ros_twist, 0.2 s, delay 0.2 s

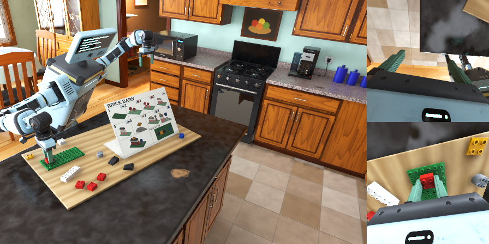R 262 -657 44, 0 0 -100, -85 53 0, 31. L 470 302 293, 0 0 -100, -47 -88 0, 110. Base. Camera 1017 -1569 831, -11 88 -47, 98 16 7

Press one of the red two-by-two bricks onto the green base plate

right_twist: {linear: {x: 0.000, y: -0.003, z: -0.002}, angular: {x: 0.00, y: 0.00, z: 0.00}}
right_gripper: {position: 0.000}
left_twist: {linear: {x: 0.000, y: 0.000, z: 0.000}, angular: {x: 0.00, y: 0.00, z: 0.00}}
left_gripper: {position: 0.110}
cmd_vel: {linear: {x: 0.000, y: 0.000}, angular: {z: 0.00}}
